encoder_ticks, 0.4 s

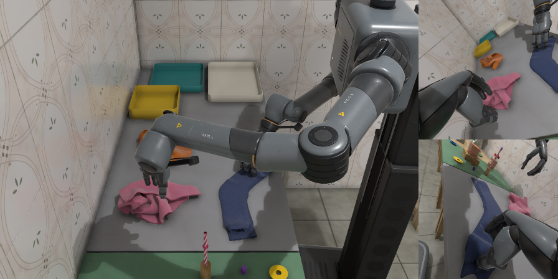R joints -13 28 -52 120 5 -52 2, 325 -12 838, 1 1 -100, 63 78 1, 55, tips 17 10 124, 27 81 125, 6 80 124, -16 82 121. L joints 42 68 -46 87 108 -61 -56, 591 301 1003, 0 -1 -100, -34 94 -1, 36, tips 17 -21 123, 26 -73 125, 6 -73 125, -15 -73 121. Torso joints 783. Base. Camera 380 1099 1734, 8 -81 -58, -99 -10 0
1895,2371,1454,3413,2105,1460,2076,55,17,10,124,27,81,125,6,80,124,-16,82,121,2524,2826,1528,3036,3280,1356,1408,36,17,-21,123,26,-73,125,6,-73,125,-15,-73,121,783,0,0,2048

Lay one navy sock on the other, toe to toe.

1903,2363,1452,3400,2106,1456,2077,45,16,14,124,27,77,125,6,77,125,-15,75,121,2525,2825,1528,3034,3280,1355,1408,36,17,-21,123,26,-72,125,6,-73,125,-15,-73,121,783,0,0,2048
